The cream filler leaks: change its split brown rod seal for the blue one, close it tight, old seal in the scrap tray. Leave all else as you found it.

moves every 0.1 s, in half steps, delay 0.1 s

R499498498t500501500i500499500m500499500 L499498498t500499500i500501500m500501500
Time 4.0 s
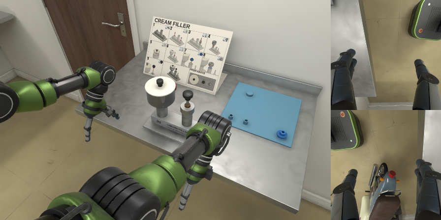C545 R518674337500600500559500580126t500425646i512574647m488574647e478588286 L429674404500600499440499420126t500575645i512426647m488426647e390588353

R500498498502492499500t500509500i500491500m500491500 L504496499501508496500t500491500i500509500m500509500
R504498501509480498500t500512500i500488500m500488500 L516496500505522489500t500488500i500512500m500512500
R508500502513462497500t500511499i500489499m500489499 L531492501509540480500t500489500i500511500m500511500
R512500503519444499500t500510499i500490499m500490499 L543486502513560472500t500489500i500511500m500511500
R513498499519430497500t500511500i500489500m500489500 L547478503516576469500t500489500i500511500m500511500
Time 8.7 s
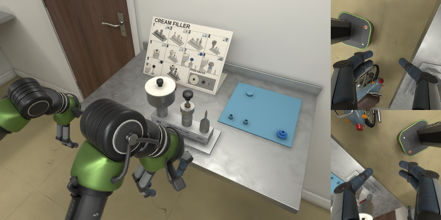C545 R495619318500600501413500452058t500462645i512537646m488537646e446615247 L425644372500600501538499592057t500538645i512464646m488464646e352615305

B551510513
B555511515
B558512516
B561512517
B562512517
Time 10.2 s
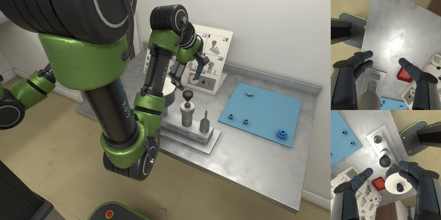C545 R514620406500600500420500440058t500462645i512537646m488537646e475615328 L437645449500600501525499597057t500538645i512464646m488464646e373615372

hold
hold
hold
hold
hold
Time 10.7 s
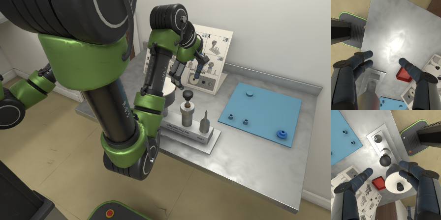C545 R514619406500600500420500440058t500462645i512537646m488537646e476615330 L436645449500600501525499597057t500538645i512464646m488464646e374615373

L500500502
hold
hold
hold
hold
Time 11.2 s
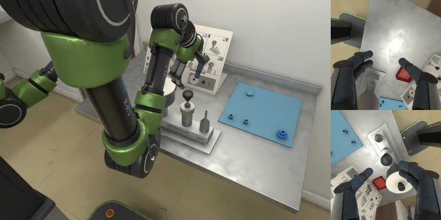C545 R514619407500600500420500440058t500462645i512537646m488537646e476615330 L437645450500600501525500597057t500538645i512464646m488464646e374615374

hold
hold
R499522498
R499546496
R497566495
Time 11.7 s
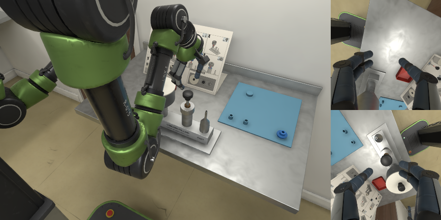C545 R514621407500600500420500440058t500462645i512537646m488537646e476615330 L437645450500600500525500597057t500538645i512464646m488464646e374615374

R498570500
R498564501
R498554501t500504500i500496500m500496500
R498536500t500512500i500488500m500488500
Rt500512500
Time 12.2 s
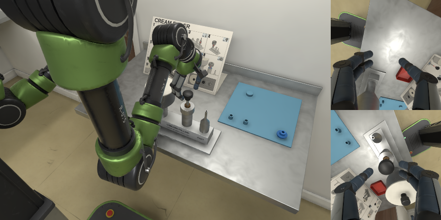C545 R514633407500600500420500440054t500464645i512535646m488535646e473615324 L437645449500600501525499597057t500538645i512464646m488464646e374615374

Rt500512500i500488500m500488500
R501500496500502500500t500511500i500489500m500489500
Rt500503499i500498500m500498500
Rt500512495i500491497m500493497
R499500498t500521491i500484494m500486495
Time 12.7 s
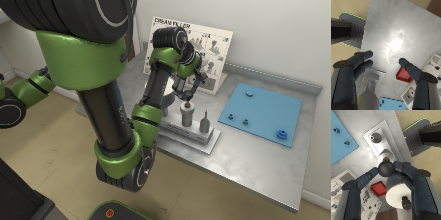C545 R514634406500600500420500440031t500476646i512524647m488523647e473615322 L437645450500600501525499597057t500538645i512464646m488464646e374615374

Rt500524489i500480492m500482493
R498494500t500524490i500479493m500481494
R499476498
R499454498
R499434496i500479492
R499422496
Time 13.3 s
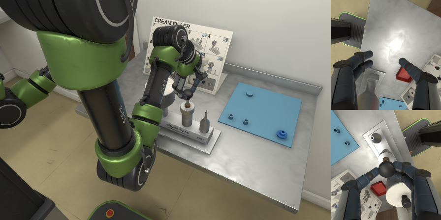C545 R514632406499600500420499440027t500478644i512523646m488521646e473615323 L437645450500600501525500597057t500538645i512464646m488464646e374615374

R499418496
R499416498 L501496496
R499418498 L512476493500502500500
R499418498 L529452484500504500500
R506422493i500480493m500482493 L562430468500508500500
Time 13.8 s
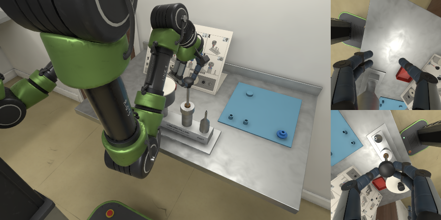C545 R514618406500600500420500440022t500481643i512521646m488519646e476615331 L437644449500600500525500597057t500538645i512464646m488464646e374615374

R516434487500504500500 L591420449500512500500t500504500i500495500m500495500
R541464475500512500500 L618422433500516500500
R567500461500522500500 L632426424500516500500
R592542445500530500500 L640434419500514500500
R605572434500536500500t500517494i500482494m500486495 L643440416498510500500
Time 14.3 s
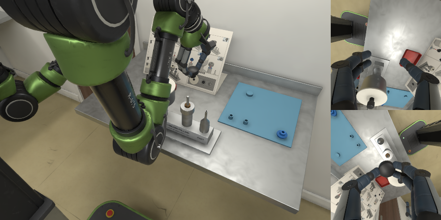C545 R519607404500600500417500444025t500480644i512523646m488520646e480613338 L453631441500600501532499595065t500541645i512459646m488459646e384614381

R610594424500536500500t500515495i500484495m500487496 L644446412498508500500
R610606422500536498500t500518494i500482494m500485495 L643450408
R610618424500534498500t500521492i500480493m500483494 L645458408
R611624429500534498500t500524490i500478492m500481493 L646466411
R610628433500532498500 L649482414
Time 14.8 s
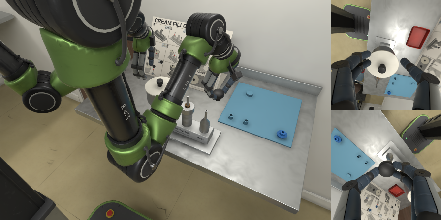C545 R540624391499600500407499464026t500478644i512523646m488521646e477615329 L481621425499600501537500593066t500542645i512459646m488459646e404610385

R609626435500530498500 L647500415
R605626435499528498500 L637526421
R600626436499526498500 L618550431500502498500
R598632438499524498500 L583568449500508498500
R593636443500520498500 L550574465500516498500
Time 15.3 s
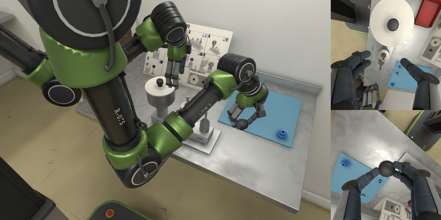C545 R561648379499600500401499483026t500479644i512523646m488521646e477615326 L508622410499600501537500593066t500542645i512459646m488459646e424601382

R575636455500516498500 L521568483499528498500
R553632468500512498500 L506558491499538498500
R531612483 L499548498499546498500
R516588494 L499544498500550498500
R504564501 L497542497500552498500
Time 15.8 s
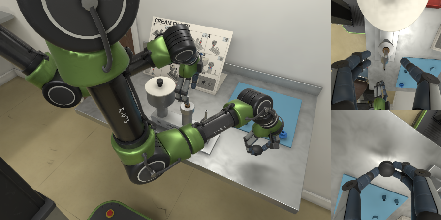C545 R575673371498600500400498494026t500479644i512523646m488521646e482614329 L515634406499600500553500585066t500542645i512459646m488459646e423602381

R500546502t500518493i500483494m500485495 L497540495500552498500
R498528501t500506498i500494498m500495498 L495540495500552498500
R496514501500502498500t500499500i500501500m500501500 L497542495499550498500
Rt500498500i500502500m500502500 L497544497498546500500
Rt500497500i500503500m500503500 L499546498498540500500
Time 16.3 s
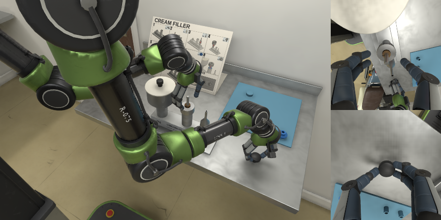C545 R576682371499600500400499494028t500477645i512524646m488522646e484614329 L515643405500600501578500562066t500542645i512459646m488459646e418605381

Rt500497500i500504500m500504500 L500544498500528498500
Rt500487500i500512500m500513500 L500542500500516498500
Rm500513500 L498530500
Rt500490501
hold
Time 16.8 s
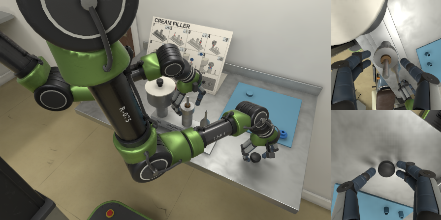C545 R576683371499600500400499495050t500466645i512534647m488533646e483614329 L516651405500600501588500547066t500542645i512459646m488459646e415606382

R498498500
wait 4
L498498501
R498496501
hold
hold
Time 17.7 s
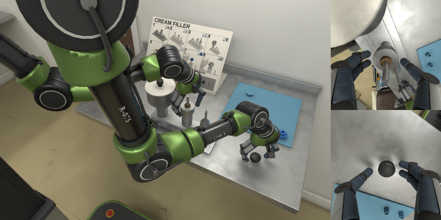C545 R576683371499600500400499495058t500462646i512537646m488537646e484614329 L516652405500600500588500547066t500542645i512459646m488459646e415606382

R498498500
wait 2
R499474498 Lt500491500i500508500m500508500
R499450498 L496498499500492500500t500488500i500512500m500512500
R497424497 L496498499500450500500t500488500i500512500m500512500
R493410494 L497496497500402500500t500489500i500512500m500512500
